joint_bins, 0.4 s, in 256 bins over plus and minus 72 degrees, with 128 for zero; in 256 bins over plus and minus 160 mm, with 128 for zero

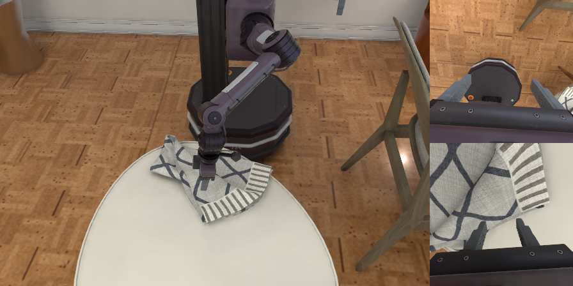R joints -34 123 -109 87 49 34 -82, -79 -689 449, -18 5 -98, 16 -98 -8, 54. L joints 169 -2 -124 90 -49 79 -173, 372 -49 765, 0 0 -100, 0 -100 0, 110. Torso joints 214. Camera 86 -1522 1489, -10 69 -71, 99 11 -3

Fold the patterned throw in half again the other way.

157 107 114 81 142 150 133 125 128 128 128 128 128 128 128 255 128
